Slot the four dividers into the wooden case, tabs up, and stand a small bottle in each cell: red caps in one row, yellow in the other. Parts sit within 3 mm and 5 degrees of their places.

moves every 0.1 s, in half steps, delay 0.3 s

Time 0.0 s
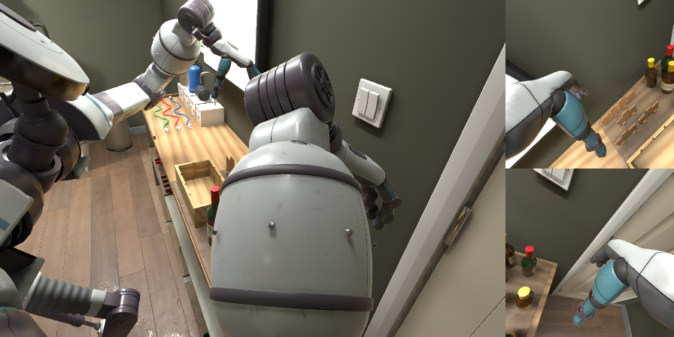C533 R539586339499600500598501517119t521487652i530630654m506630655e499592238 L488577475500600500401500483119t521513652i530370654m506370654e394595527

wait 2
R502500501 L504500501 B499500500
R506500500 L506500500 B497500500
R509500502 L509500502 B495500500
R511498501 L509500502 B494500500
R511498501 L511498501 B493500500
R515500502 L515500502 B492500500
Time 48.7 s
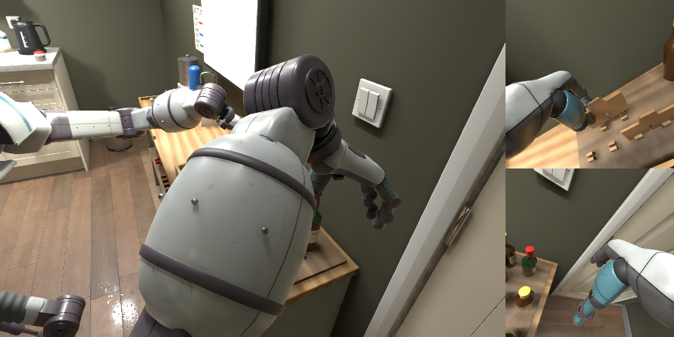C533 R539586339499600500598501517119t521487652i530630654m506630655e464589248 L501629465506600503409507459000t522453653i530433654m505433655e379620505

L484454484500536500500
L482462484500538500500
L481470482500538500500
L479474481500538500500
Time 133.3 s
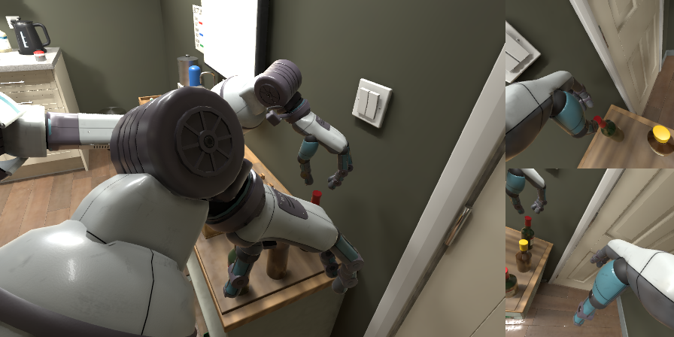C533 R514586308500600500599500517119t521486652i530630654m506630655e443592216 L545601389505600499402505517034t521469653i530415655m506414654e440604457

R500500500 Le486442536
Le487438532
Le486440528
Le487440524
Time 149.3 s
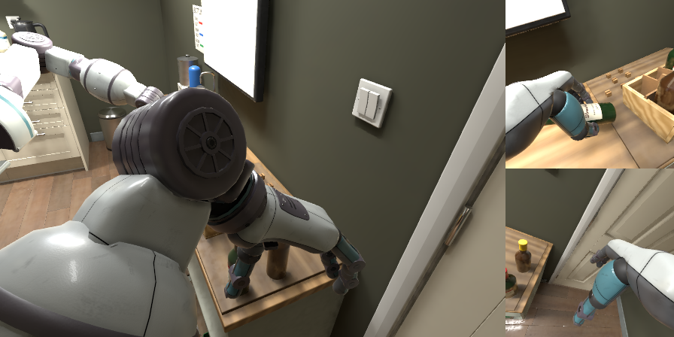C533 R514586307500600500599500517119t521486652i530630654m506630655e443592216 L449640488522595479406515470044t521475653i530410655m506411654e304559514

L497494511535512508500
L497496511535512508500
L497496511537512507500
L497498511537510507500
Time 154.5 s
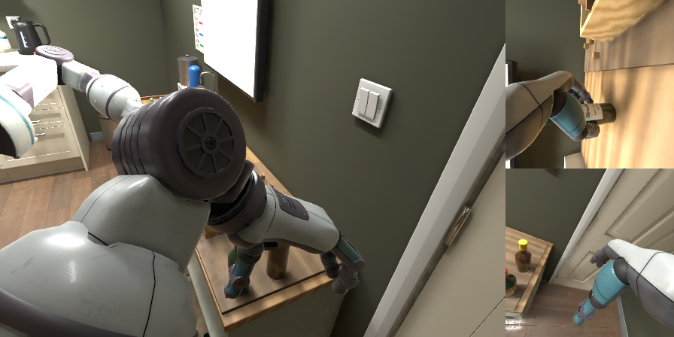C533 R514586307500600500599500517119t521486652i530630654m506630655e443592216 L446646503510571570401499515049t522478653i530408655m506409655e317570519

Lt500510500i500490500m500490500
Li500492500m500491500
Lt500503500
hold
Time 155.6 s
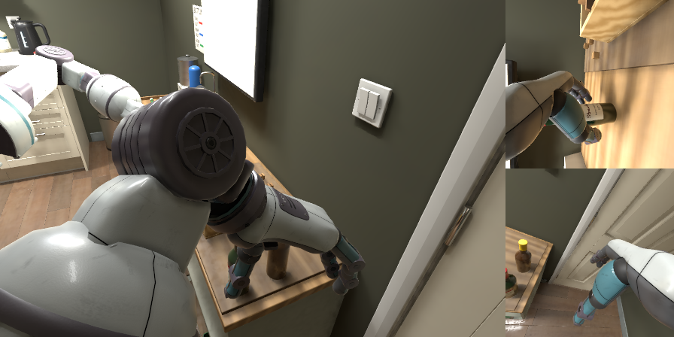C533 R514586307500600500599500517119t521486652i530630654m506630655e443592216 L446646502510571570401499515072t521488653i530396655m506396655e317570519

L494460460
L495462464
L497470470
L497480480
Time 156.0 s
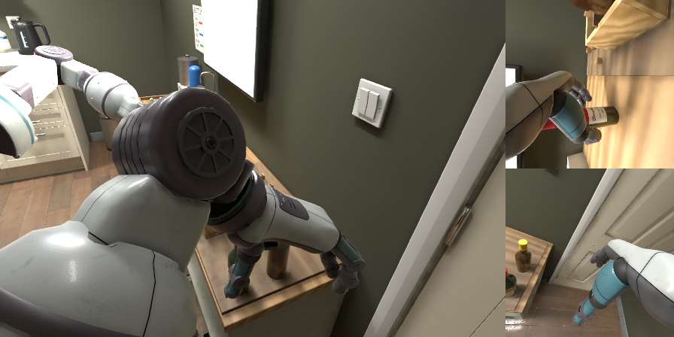C533 R514586307500600500599500517119t521486652i530630654m506630655e443592216 L445639496510571570401499515072t521488653i530396655m506395655e317570519

L499488488
L500490492
L500494494
L499498496
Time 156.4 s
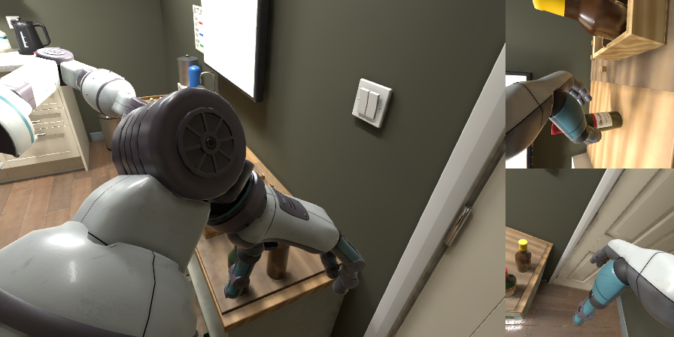C533 R514586307500600500599500517119t521486652i530630654m506630655e443592216 L444634491510571570401499515072t521488653i530396655m506395655e318572519

hold
hold
hold
L501494504496500499500t500496500i499503500m500504500
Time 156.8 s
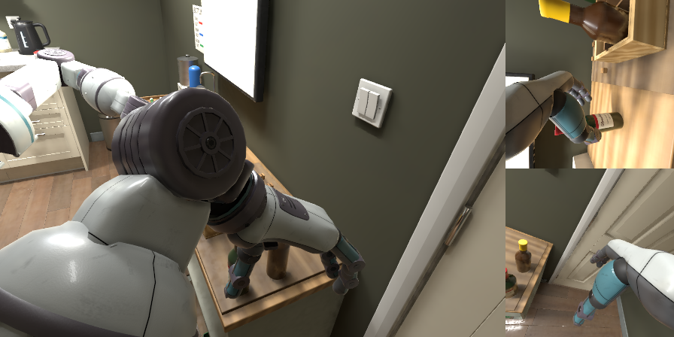C533 R514586307500600500599500517119t521486652i530630654m506630655e443592216 L444633489510571570401499515072t522488653i530396655m506395655e319572519

L500486508490500500500t500492500i499506500m500507500
L501472514482500500500t500489500i500509500m500510500
L501462520474498502500t500489500i500511500m500511500
L502454526468498502500t500490500i500511500m500511500
L503450528463498501500t500492500i500506500m500506500
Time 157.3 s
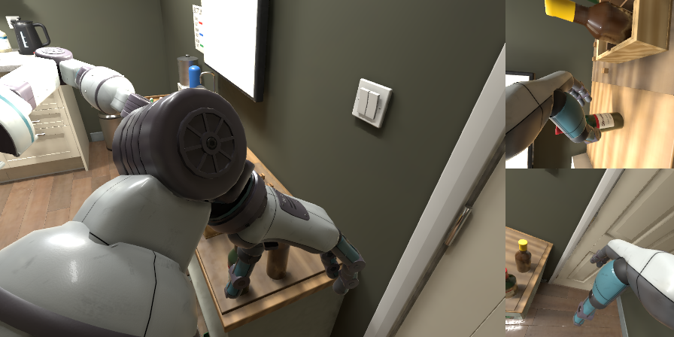C533 R514586307500600500599500517119t521486652i530630654m506630655e443592216 L444631490510575566401500515063t522483653i530400655m506401655e316568518

L503446530461498501500t500498500i500505500m500505500
L503446530459498502500t500497500i500504500e466474488
L503448530459498500500t500495499i500506499m500503499
L504448532461498500500t500499500i500502500m500501500
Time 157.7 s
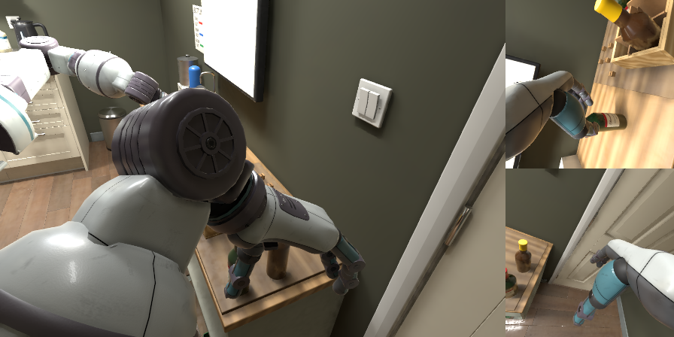C533 R514586307500600500599500517119t521486652i530630654m506630655e443592216 L444622495507588547401501513040t522471654i530411655m506412655e308558515

L501452531463498501500t499500500
L502456526468498502500t500501500
L503466522473500500500
L502474516480500501500
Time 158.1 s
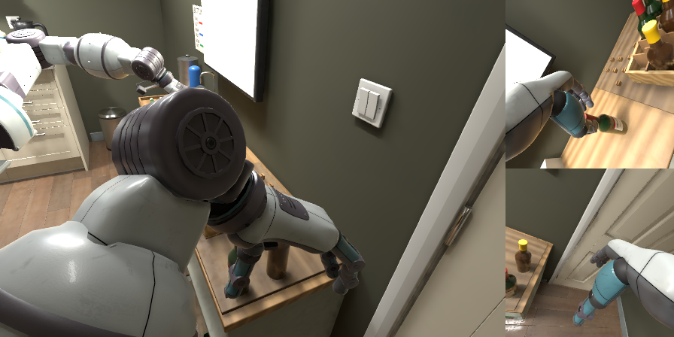C533 R514586307500600500599500517119t521486652i530630654m506630655e443592216 L445611500506598520401504511033t522469653i530416655m506415655e303556513

L500484510486500501500
L500490506492500500500
L500494502
L500498502498498500500
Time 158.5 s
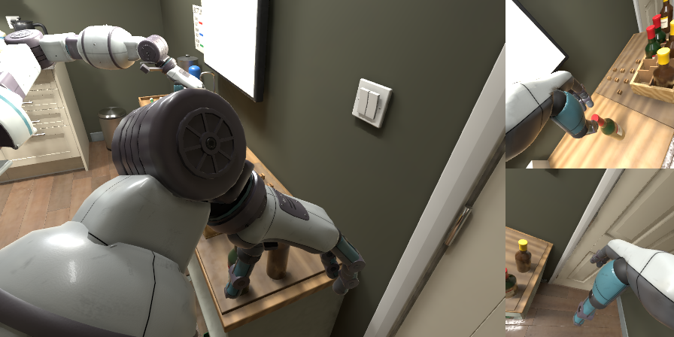C533 R514586307500600500599500517119t521486652i530630654m506630655e443592216 L445605503505600504401505509034t522469653i530415655m506415655e303557514

hold
L500500500500500500500
L500500500
hold
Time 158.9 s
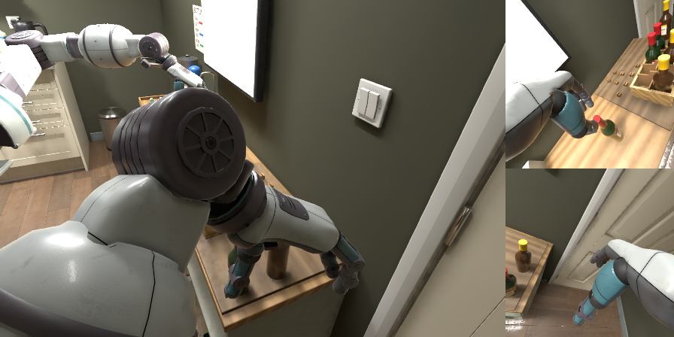C533 R514586307500600500599500517119t521486652i530630654m506630655e443592216 L445603504505600499400505508034t522469653i530415655m506415655e303557514

L500502500
L500510500
L500520500
L500534500
L500544500t500499500i500503499m500503499
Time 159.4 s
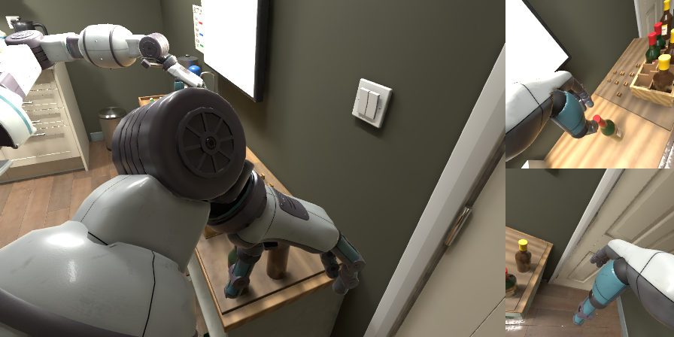C533 R514586307500600500599500517119t521486652i530630654m506630655e443592216 L445604504505600499401505509034t522469653i530415655m506415655e303557514

L500542500500500502500t500495500i500506499m500506499
L500534500i500506500
L500524500t500496500m500504500
L500514500t500496500i500504500m500504500
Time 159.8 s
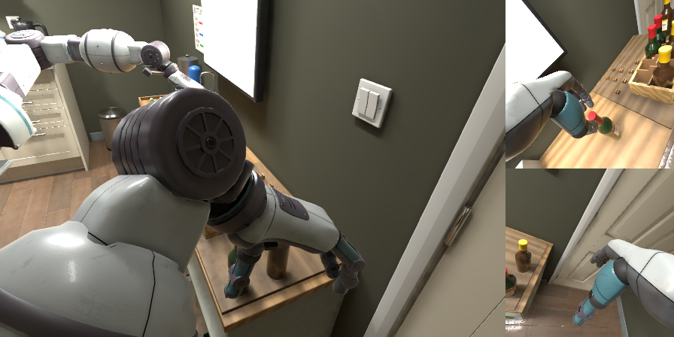C533 R514586307500600500599500517119t521486652i530630654m506630655e443592216 L445612504505600499400505509030t522468653i530418654m506418654e303557514

L500506500i500505500m500504500
Lt500496500i500505500m500504500
L500502500t500501500i500499500m500504500
Lm500504500
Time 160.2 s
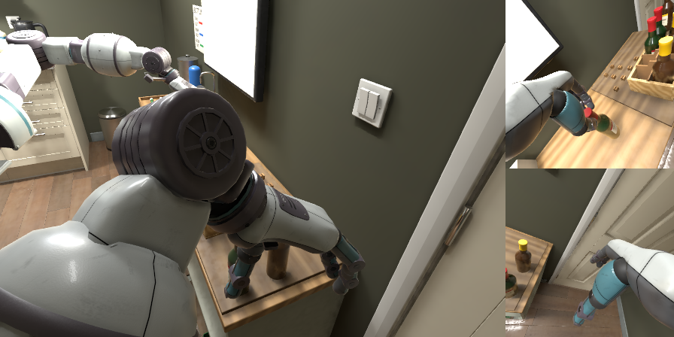C533 R514586307500600500599500517119t521486652i530630654m506630655e443592216 L445616504504600499400504509020t522463653i530423655m506422654e304557514

Lm500504501
Lt500496499i500504499m500499500
Lt500492499i500507499m500500499
Lt500493499i500506499
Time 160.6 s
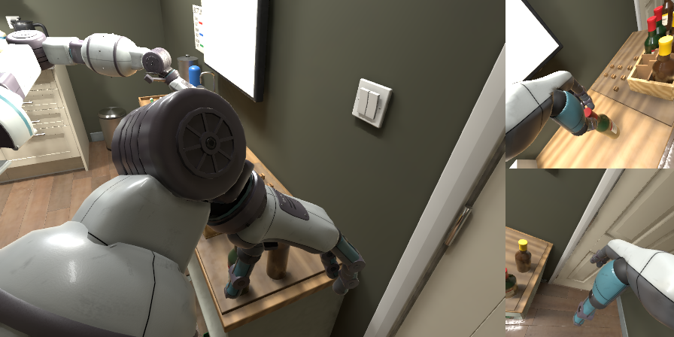C533 R514586307500600500599500517119t521486652i530630654m506630655e443592216 L445616504504600500400504509018t522464653i530422655m506428655e304557514

hold
Lt501494498i500506498
L500498500t501492498i500507498m500502499
L498488500
L498478500t501491498i499507498
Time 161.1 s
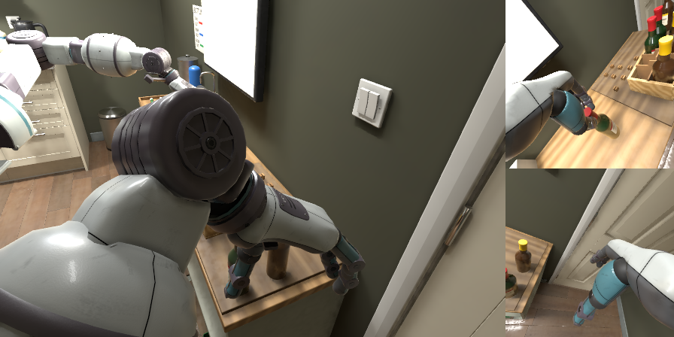C533 R514586307500600500599500517119t521486652i530630654m506630655e443592216 L445616504504600500400504509016t521462653i530424655m506427654e304557514

L500468498t501490498i499508498
L504464491t501488497i499509497m501502499
L510458473t501487496i500510496m501503499
L517456454
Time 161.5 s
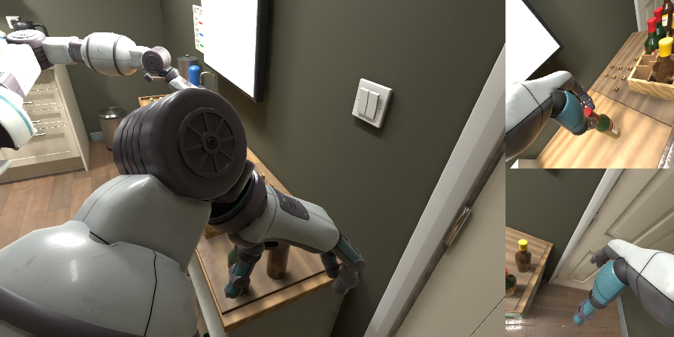C533 R514586307500600500599500517119t521486652i530630654m506630655e443592216 L445613504504600500400504509015t521461653i530424655m505427654e303557514

L525450434i500510497e539540517
L531448420
L534448413
L534450413
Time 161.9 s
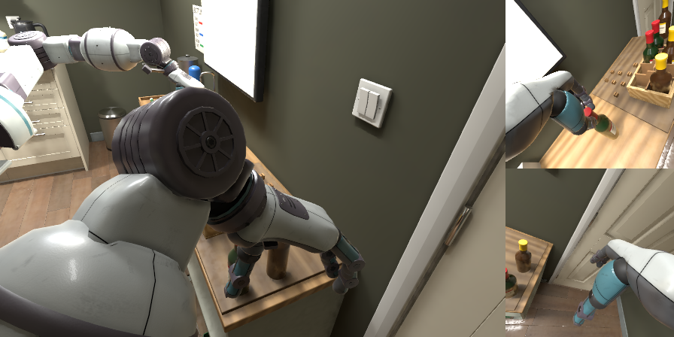C533 R514586308500600500599500517119t521486652i530630654m506630655e443592216 L447606499504600500400505509015t521461653i530425654m506427654e306558515

L533452411
L533456411e638604507
L533460411t503488497e641586496
L532462414502502500500
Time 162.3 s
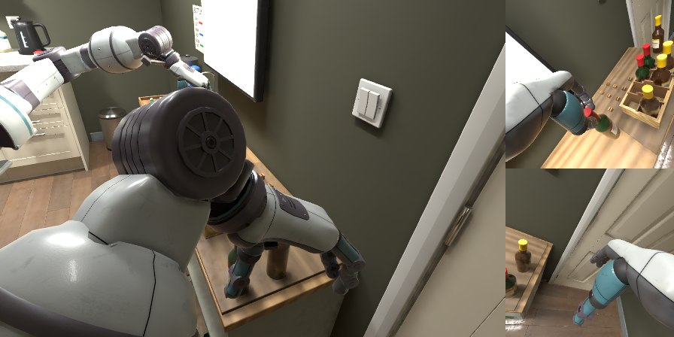C533 R514586307500600500599500517119t521486652i530630654m506630655e443592216 L455594479505600499400505509015t521461653i531425655m506427654e328580520

L529470425
L524476438
L516482457
L511486470
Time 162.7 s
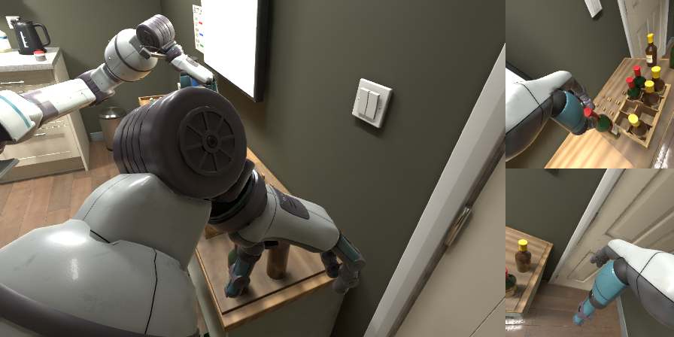C533 R514586307500600500599500517119t521486652i530630654m506630655e443592216 L462586461505600500401505509015t522461653i531425655m506427654e355594518

L506490482
L504494491
L503496495
hold
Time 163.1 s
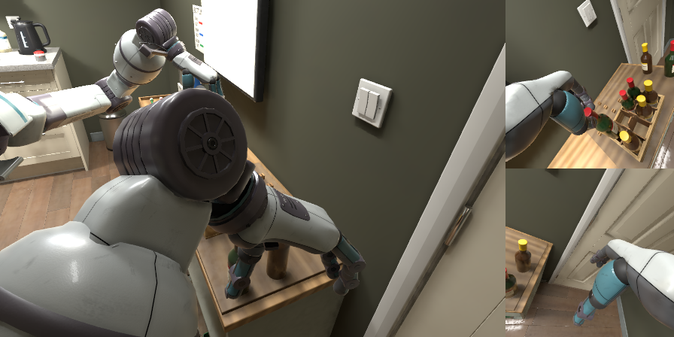C533 R514586307500600500599500517119t521486652i530630654m506630655e443592216 L465583452505600500401505509015t522461653i531425655m506428654e366596516

hold
hold
hold
Lm500502500
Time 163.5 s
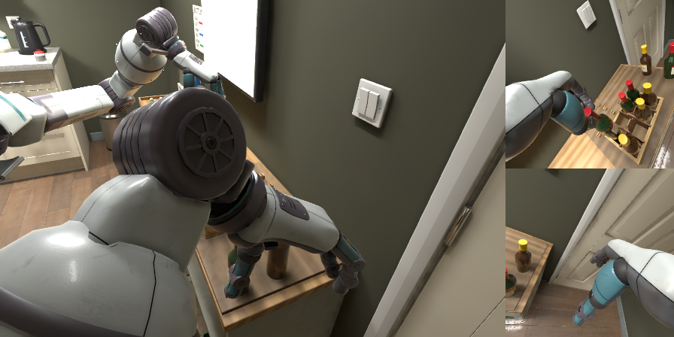C533 R514586307500600500599500517119t521486652i530630654m506630655e443592216 L466583451505600500401505509015t522461653i531425655m506428654e367596515

hold
hold
L500506500
L502516501502500500500
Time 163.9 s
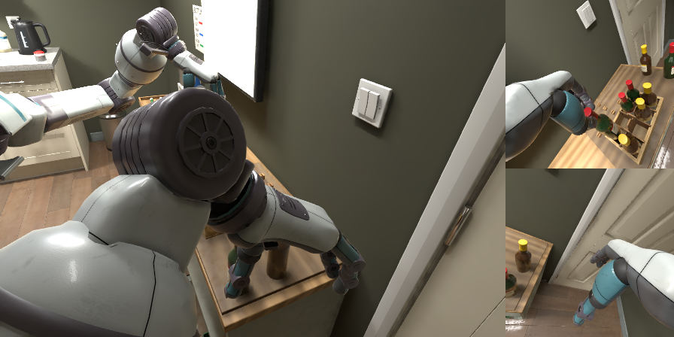C533 R514586307500600500599500517119t521486652i530630654m506630655e443592216 L466583451505600500401505509015t522461653i531425655m506427654e367596515

L502524501
L500528502
L500532500
L500536500
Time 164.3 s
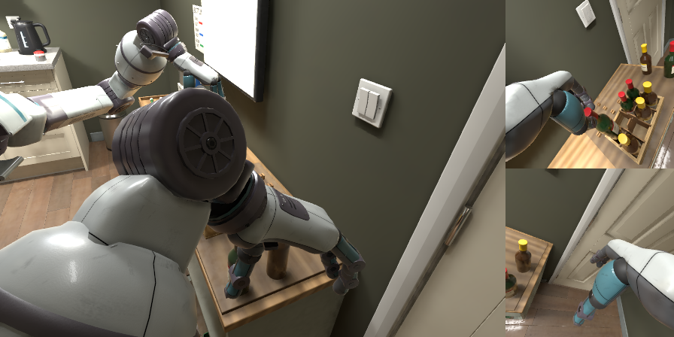C533 R514586307500600500599500517119t521486652i530630654m506630655e443592216 L466585452505600501401505509015t522461653i531425655m506427654e365597516

L500540500
L500542500
L500546500
L500552500
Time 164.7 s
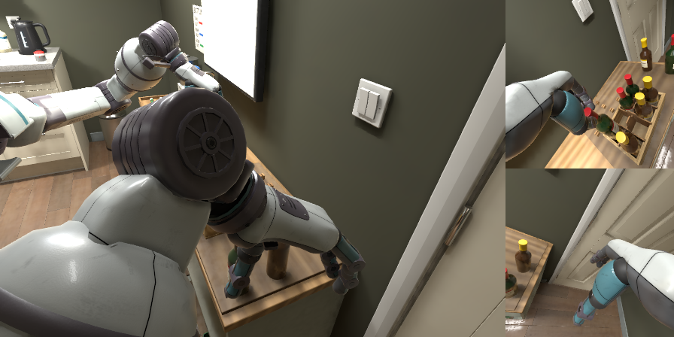C533 R514586307500600500599500517119t521486652i530630654m506630655e443592216 L466593452505600501401505509015t522461653i531425655m506427654e361599517

L498550500
L498540500e474498504
L500526500e481496505
L500516498
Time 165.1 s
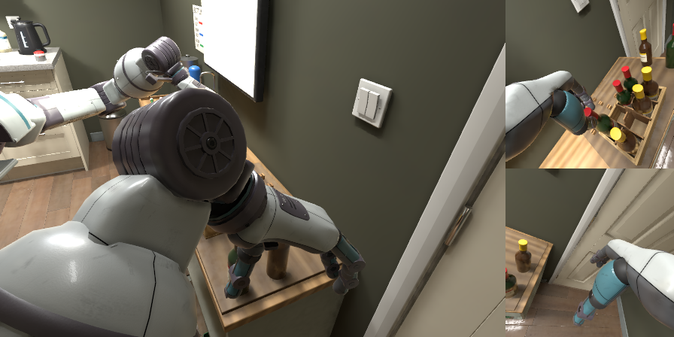C533 R514586307500600500599500517119t521486652i530630654m506630655e443592216 L466604452505600501401505509015t522461653i531425655m506427654e355600517

hold
hold
L500498500
hold
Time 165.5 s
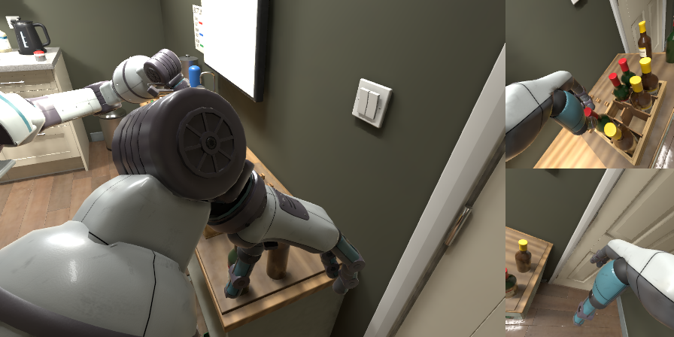C533 R514586307500600500599500517119t521486652i530630654m506630655e443592216 L466609452505600501401505509015t522461653i531425655m506427654e352600518

Lt503487497m500502499
hold
hold
hold
hold
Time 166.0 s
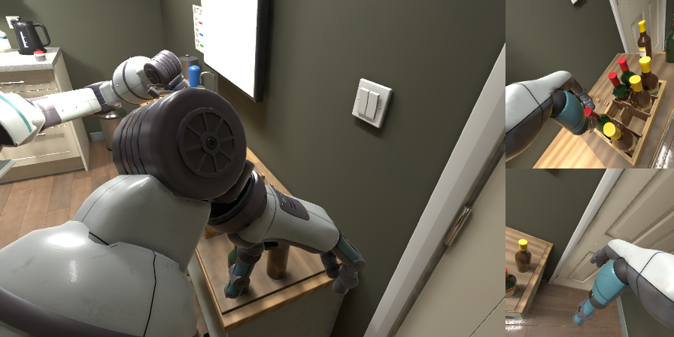C533 R514586307500600500599500517119t521486652i530630654m506630655e443592216 L466610452505600501401505509015t522461653i531425655m506427654e352600518

L498502500
L499504502
L500506502
L500506502t502491497i499508497m500501499
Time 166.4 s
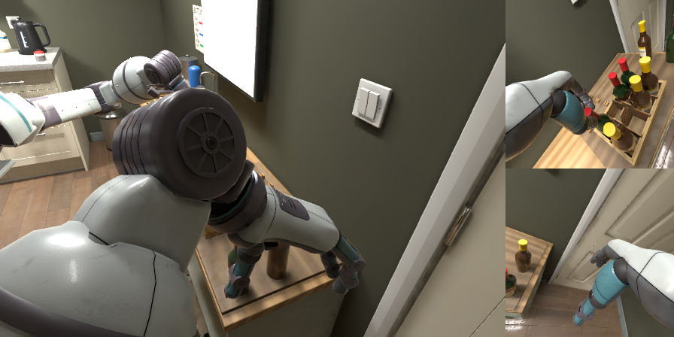C533 R514586307500600500599500517119t521486652i530630654m506630655e443592216 L466610452505600501401505509014t523461653i531424655m506428654e352600518

L500506500t501497499i500503499m500501500
L500508500t500501500i500499500m500499500
hold
Lt500501500i500499500m500498500
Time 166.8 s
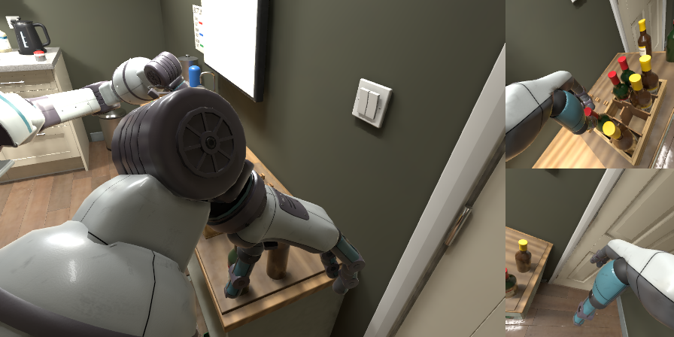C533 R514586307500600500599500517119t521486652i530630654m506630655e443592216 L466611452505600501401505509014t523461653i530424655m506428654e351600518

Li500499500
Lt500503500i500497500m500497500
Lt500507500i500493500m500492500
Lt499507500m500491500
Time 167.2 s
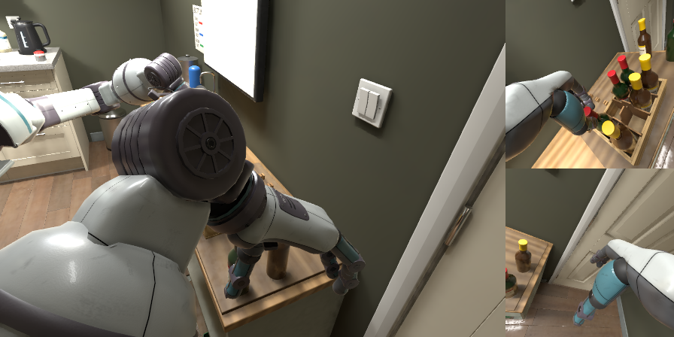C533 R514586307500600500599500517119t521486652i530630654m506630655e443592216 L466612452505600501401505509018t523463653i531423655m506426654e351600518

Lt499504500i499496500m500493500
Rt500501500i500499500m500499500 Lt499500500
R498502507500498500500t500504501i500496501m500496500 L500492500
R492506518500496500500t500507501i500493501m500492500 L500482500
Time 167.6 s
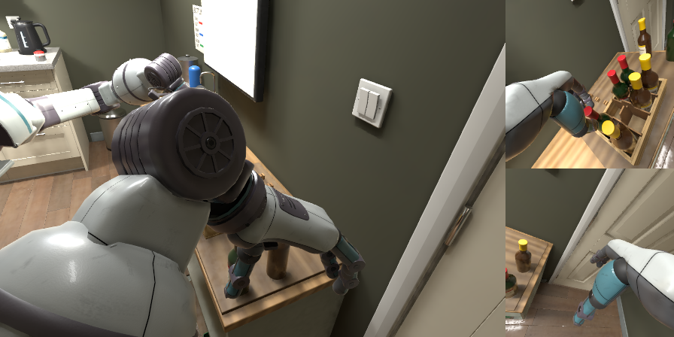C533 R514586307500600500599500517119t521486652i530630654m506630655e443592216 L466612452505600501401505509032t522469653i531416655m506418654e351600518

R485514539500490498500t500509501i500491501m500490500 L500470500
R478520561501484498500t500510500i500490500m500490500 L498462500
R471526582501478498500t500510500i500490500m500490500 L491462506500498500500
R466528593501476498500t500510500i500490500m500489500 L483466515500496500500
